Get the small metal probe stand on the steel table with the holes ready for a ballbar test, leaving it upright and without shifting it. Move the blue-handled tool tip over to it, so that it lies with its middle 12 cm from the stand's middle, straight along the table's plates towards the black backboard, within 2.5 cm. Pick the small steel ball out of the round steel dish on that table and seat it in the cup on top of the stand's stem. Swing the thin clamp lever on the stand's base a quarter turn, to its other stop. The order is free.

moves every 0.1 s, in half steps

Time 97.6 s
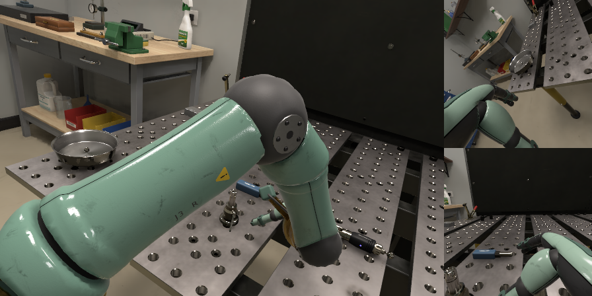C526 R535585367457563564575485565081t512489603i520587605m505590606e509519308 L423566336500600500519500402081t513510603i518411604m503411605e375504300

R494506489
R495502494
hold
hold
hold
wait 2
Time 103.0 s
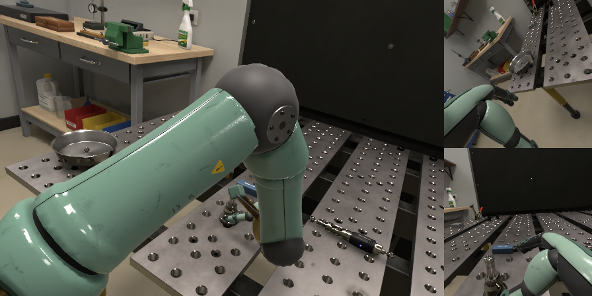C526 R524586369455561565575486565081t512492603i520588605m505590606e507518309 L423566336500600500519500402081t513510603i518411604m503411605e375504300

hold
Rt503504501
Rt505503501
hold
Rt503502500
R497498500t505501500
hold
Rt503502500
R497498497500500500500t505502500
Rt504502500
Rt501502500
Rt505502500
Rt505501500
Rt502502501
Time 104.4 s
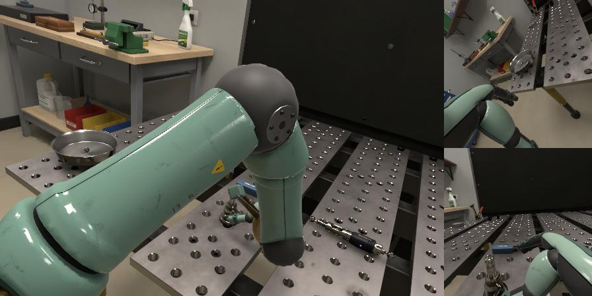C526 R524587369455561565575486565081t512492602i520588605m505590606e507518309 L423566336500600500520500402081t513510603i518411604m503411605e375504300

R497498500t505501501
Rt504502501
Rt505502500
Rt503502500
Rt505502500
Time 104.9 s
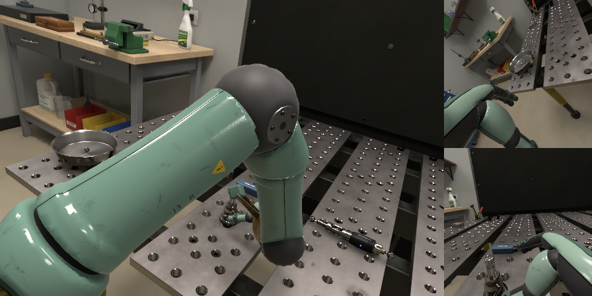C526 R524587370455561565575486565081t512492602i520588605m505590606e507518309 L423566336500600500519500402081t513510603i518411604m503411605e375504300

Rt504502501
R497498497t501502501
Rt504502501
Rt503502500
Rt505501500
hold
Rt501502500
Rt505502501
Rt504501500
Rt502502501
Rt505501500
Rt504501500
Rt505501500
hold
Rt503502501
hold
Rt501502500
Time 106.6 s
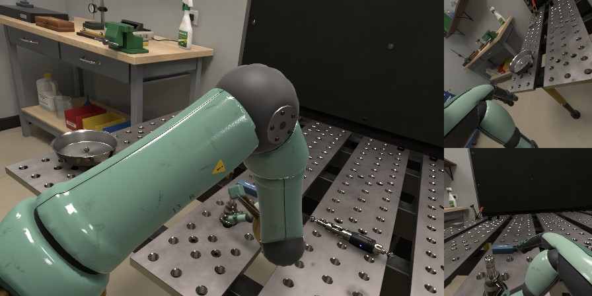C526 R524587369455561565575486565081t512492603i520588605m505590606e507518309 L423566336500600500520500402081t513510603i518411604m503411605e375504300

Rt505501500
Rt505501500
Rt503501501
Rt504501500
Rt501502500
Rt505502500
hold
Rt505501501
Rt501501500
Rt504501501
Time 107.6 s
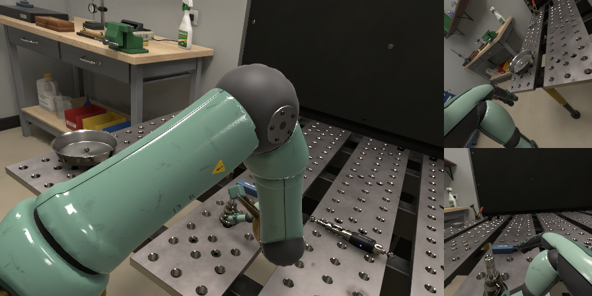C526 R524587369455561565575486565081t512492602i520588605m505590606e507518309 L423566337500600500520500402081t513510603i518411604m503411605e375504300

Rt504501500
Rt502502500
Rt505501500
Rt504501500
Rt505501501
Rt503501501
Rt505501501
Rt504502500
R499498498
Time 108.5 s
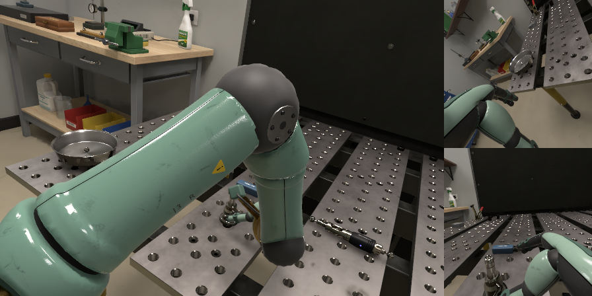C526 R524587369455561565575486565081t512492603i520588605m505590606e507518309 L423566336500600500520500402081t513510603i518411604m503411605e375504300

R506496492t503502500
R515494483t501502500
R522482477t504501500e494496502
R525470474t500497501e485490510
R518476480t499496501e477496526
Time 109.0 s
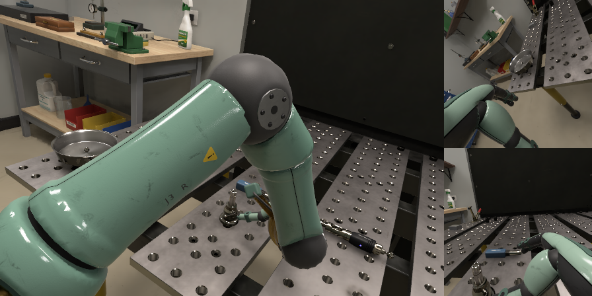C526 R529582365455561565575486565081t515492603i520588605m505590606e505516309 L423566336500600500520500402081t513510603i518411604m503411605e375504300

R505490491e471510544
Rt500498500e467522555
Rt499499500e465528555
Re466536551
Re467542548
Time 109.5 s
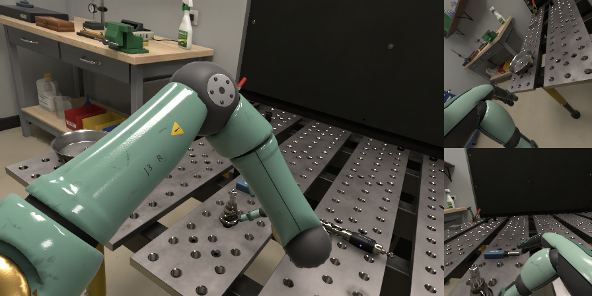C526 R529582365454561565575487565081t513489603i520588605m505590606e496521322 L423566337500600500520500402081t513510603i518411604m503411605e375504300

Re467546545
Re469550541
Re472556536
Re473558530
Re478562523
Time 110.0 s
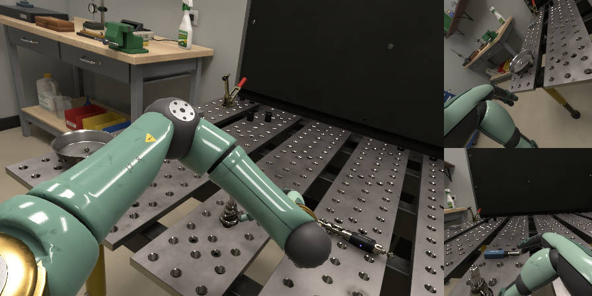C526 R529582365454561565575487565081t513489603i520588605m505590606e488534332 L423566337500600500520500402081t513510603i518411604m503411605e375504300

Re477562519
Re480564514
Re484564508 Le504504505
Re487562503
Re490562498
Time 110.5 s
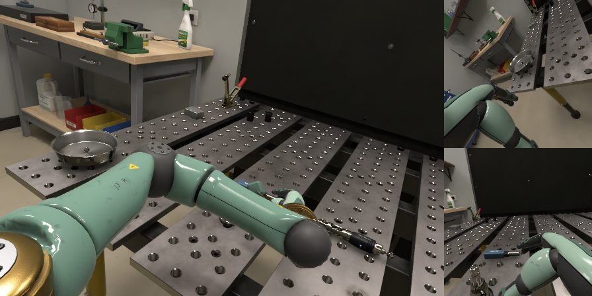C526 R529582365455561565575487565081t513489603i520588605m505590606e483551336 L423566337500600500520500402081t513510603i518411604m503411605e375504300

R499496498t500505502i500497501m500497500e492562494
R494474499501496494500t500513502i500488501m500488500e496532495
R488450502500492490500t500513501e497490503
R475430507497488487500t500511500i500491499m500489500
R461422516497484484500t499508499i500492499m500489500
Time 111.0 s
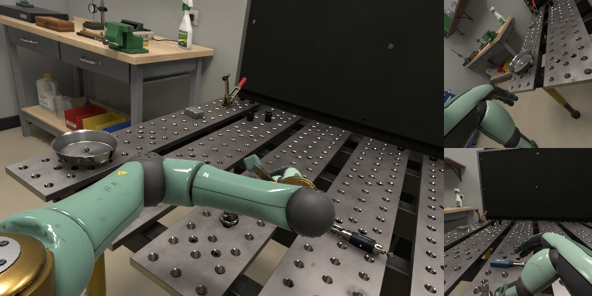C526 R526570366455566560569482571058t513504605i520574606m505576606e480555336 L423566336500600500520500402081t513510603i518411604m503411605e375504300

R445436527496482483500t499510500i500490500m500488500
R428458535496482483500t500512500i500488500m500488500
R415480541498482481500t500511500i500488500m500488500
R406494546496480480500t500510500i500494500m500494500e420516500
R401500550495478478500t500503500i500495500m500494500e422522494
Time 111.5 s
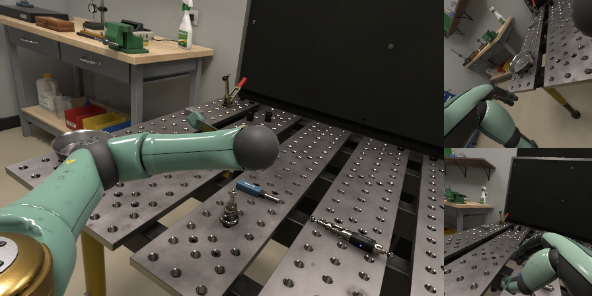C526 R504563377459577549551475582028t512519605i520559606m505560606e464553338 L422566337500600500520500402081t513510603i518411604m503411605e375504300

R401500550495478478500t500504500e426516488
R401500547496480480500t500503499i500496499m500497499e429516483
R400500548496480480500t500503500i500499500
R400500548496480480500t500501500
R400500548496478480500e455510480
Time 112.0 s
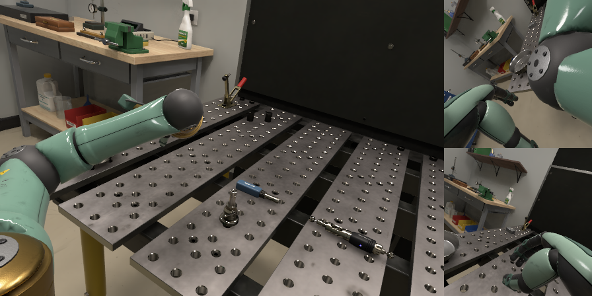C526 R478564391467587538529471591022t513522605i520557606m505556605e444556333 L422566337500600500520500402081t513510603i518411604m503411605e375504300

R401500550496480480500e475520485
R401502550496480480500e487528487
R400502548496480480500e498522494
R401502547495480478500e503506500
R401504547495480478500e504490505
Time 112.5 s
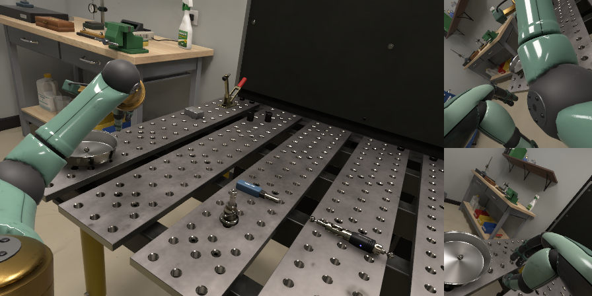C526 R451565405480594528505473596022t513522605i520557606m505556605e440560330 L423566337500600500520500402081t513510603i518411604m503411605e375504300

R403506548496480480500
R410520545498480481500
R419538540496480483500
R439550529497484484500e516474513
R460552517497486487500e518478509
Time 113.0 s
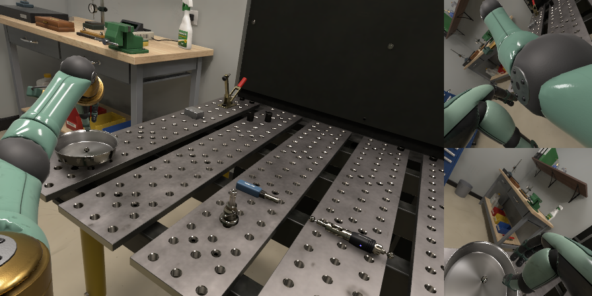C526 R430574416493598521484478596022t513522605i520557606m505556605e441553332 L422566337500600500520500402081t513510603i518411604m503411605e375504300

R476542509498490491500e518482506
R488528502501494494500
R496512498
hold
R502500493
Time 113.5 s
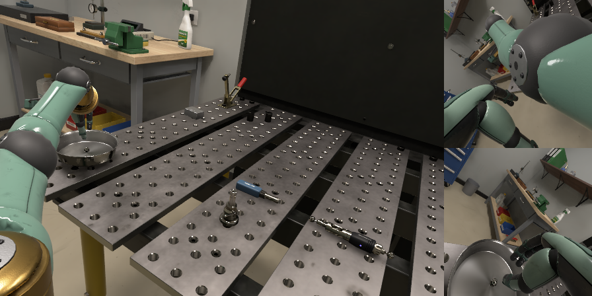C526 R427579418496598520479479596022t513522605i520557606m505556605e443551333 L422566336500600500520500402081t513510603i518411604m503411605e375504300

hold
hold
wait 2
R501514492
R502530490
R504538492
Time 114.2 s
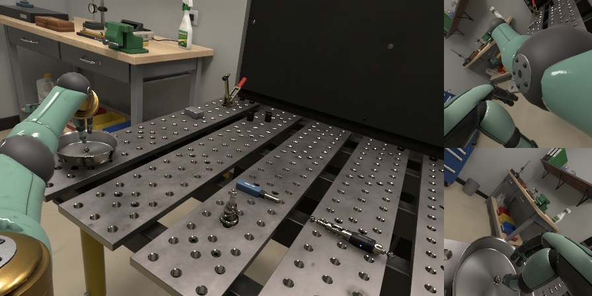C526 R428582417495598520479479596022t513522605i520557606m505556605e442553332 L422566336500600500520500402081t513510603i518411604m503411605e375504300

R502536493e499510496
R501530492e497504500
R500522490
R501514492
R499510493
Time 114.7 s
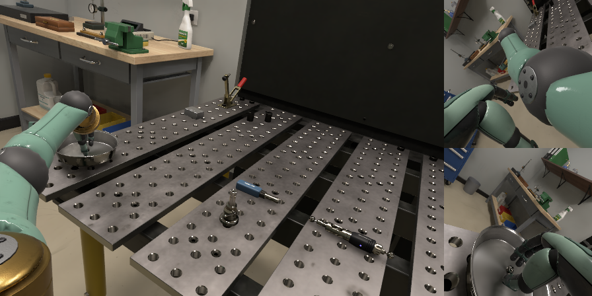C526 R428590417495598520479479596022t512522605i520557606m505556605e441556331 L422566336500600500520500402081t513510603i518411604m503411605e375504300

R501510494
hold
R499510498
Rt500503501i500494500m500496501
hold
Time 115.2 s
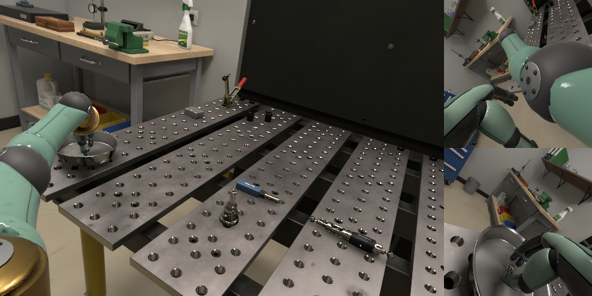C526 R428590416496598520479479596019t512524604i520556606m505556605e442556332 L422566336500600500519500402081t513510603i518411604m503411605e375504301

Rt501504500i500494499m500495500
Rt501505500i500493500m500494500
R500510500t501505500m500494500
Rt500504500i500494500m500495500
Rt500501500i499498499m500499499
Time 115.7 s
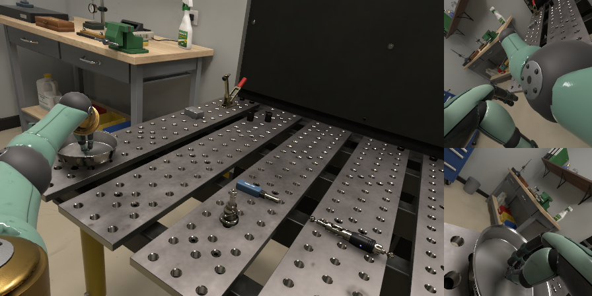C526 R428590416496598520479479596005t513530605i521547606m505549606e442556332 L422566336500600500520500402081t513510603i518411604m503411605e375504301

Rt500505498i499497498m500497498
hold
Rt501507498i499496499m500496498
hold
hold
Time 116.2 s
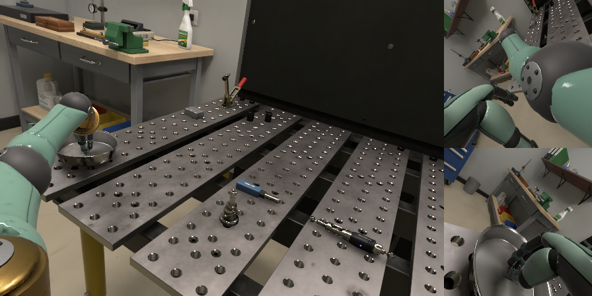C526 R428590417496598520479479596004t513530604i520546606m505548605e442556332 L422566336500600500520500402081t513510603i518411604m503411605e375504301

hold
hold
Re507510502
R500506497
R500500497
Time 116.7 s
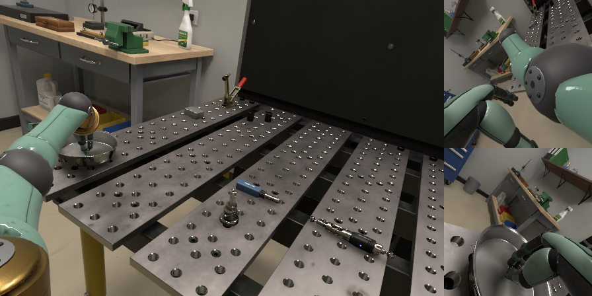C526 R428590417496598520480479596004t513530604i520546606m506548605e442557332 L422566336500600500520500402081t513510603i518411604m503411605e375504300

R500490497
R502478496
R505462491500504500500
R501496492500500500500t500503499i500498499
Rm500499500
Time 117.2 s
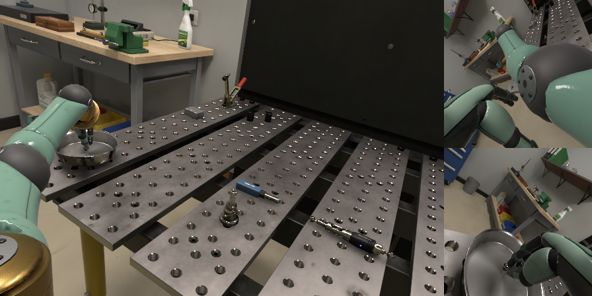C526 R428588417495598520479480596000t513535603i520543605m505545604e441555332 L422566336500600500520500402081t513510603i518411604m503411605e375504300

L499500498
hold
hold
hold
Rt500496502i500501501m500502502
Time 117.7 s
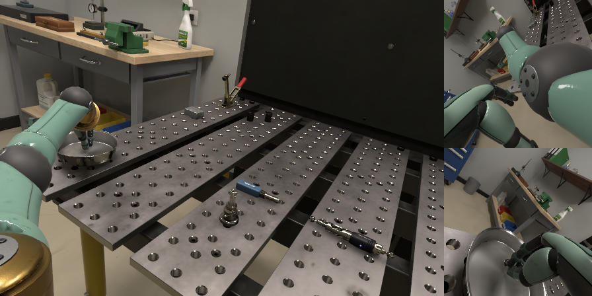C526 R428588417495598520479480596000t513535603i520543605m505545604e442556332 L422566337500600500520500402081t513510603i518411604m503411605e375504300

Rt500500502i500498501m500497502
Rt500502501m500497501 L488500494
Rt500502499i500498499m500499499 L472500492
R499490493t500507498i499496499m500497498 L454500488
R499478493m500496499 L436500485
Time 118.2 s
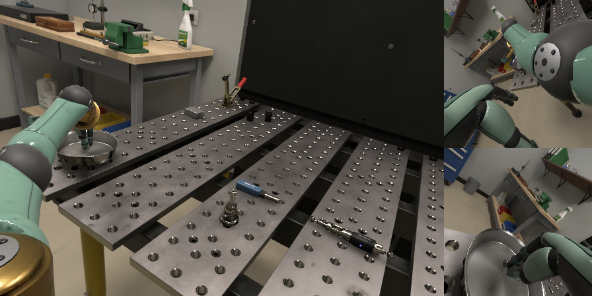C526 R428587417495598520479480596000t512535604i520541605m506543605e442555332 L415566335500600500519500402081t513510603i518411604m503411605e370503299

R500466490t501504499i500500499m500498500 L424500482
R501456489t501496500i501508501m500506500 L417500480
R501446486t500489500i500509500m500512500 L424500482
R501442486t500487500i501512500m500513500 L436500485
R503450487i500509500 L453500490
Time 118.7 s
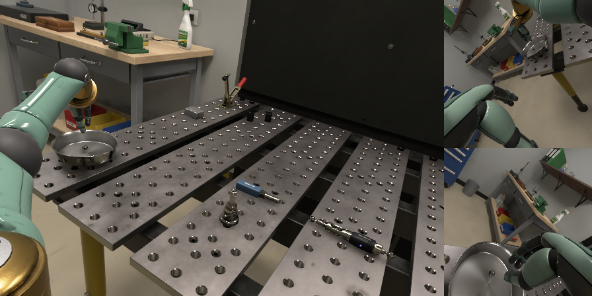C526 R428574415496598520479480596015t513525605i520552605m506554605e440550332 L396566331501600500519500402081t513510603i518411604m503411605e351504291

R504466489t500495500 L471502493
R504482492 L486502496
L497500497
R505498496
hold
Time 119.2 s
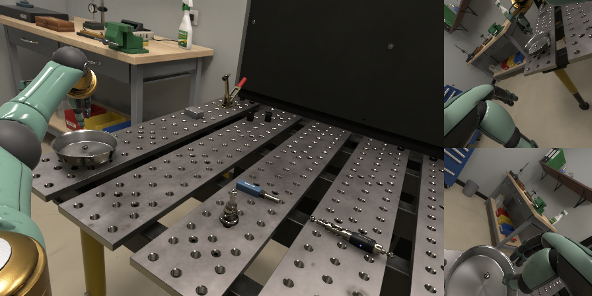C526 R428570415496598520479480596021t513522605i520556606m506556605e440547332 L393566331500600500519500402081t513510603i518411604m503411605e347505289

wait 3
R504502492 L502498496
hold
hold
R503500495
hold
hold
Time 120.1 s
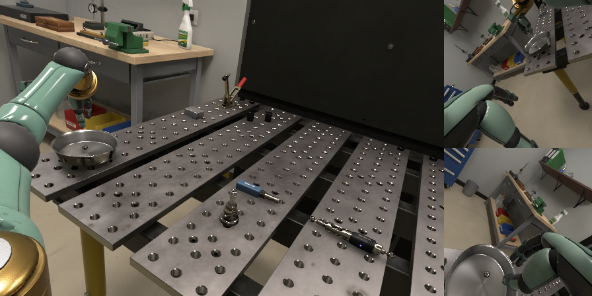C526 R429570414496598520479480596022t513522605i520556606m506556605e440548331 L393566330500600500520500402081t513510603i518411604m503411605e347505289

hold
R506498498503500500500
R511496501505502503500
R517494505507502505500e508490504 Le500502503
R520492509507502505500e511484504
R526490513509504505500e512484506
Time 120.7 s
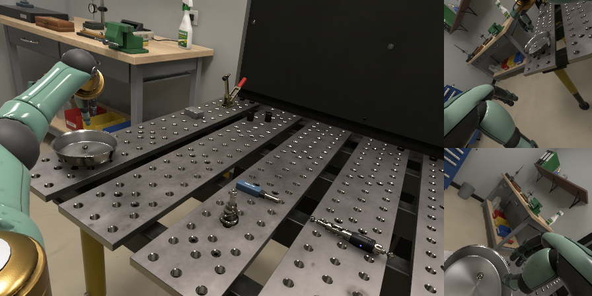C526 R431569417493597524481475595022t513522605i520556606m506556605e440547332 L393566330500600500520500402081t513510603i518411604m503411605e347505289

R530492514511504507500e514490504
R533492515511504507500e518486509
R535492518512506508500e520486509
R534494516513508507500e515488506 L500500497
R534496513513508507500e514484504
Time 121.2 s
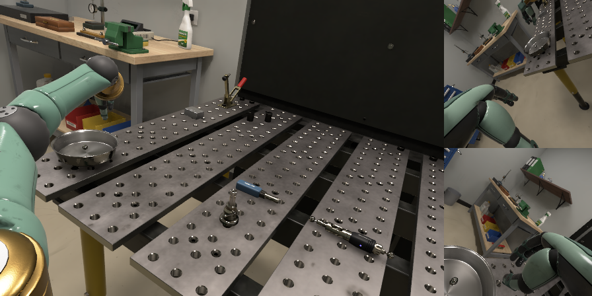C526 R440567423488593534488464593022t513522605i520556606m506556605e443543333 L393566330500600500520500402081t513510603i518411604m503411605e347505289

R531498513513508507500e515482503
R527500511511510507500e518484506
R520504509511510507500e517484505
R512504506511508507500e514484504
R503504503509506505500e514482501
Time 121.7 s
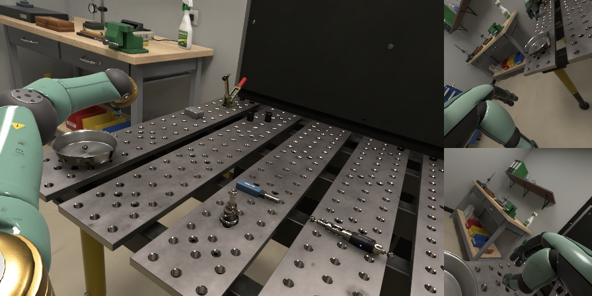C526 R446567428485588545498454589022t513522605i520556606m506556605e445537333 L393566330500600500519500402081t513510603i518411604m503411605e347505289

R493506501508506504500e514482501
R484504500508506506500e514486501
R479502499509508508500e514488501
R477502498508512509500e513490500
R478502495503514510500e512496506
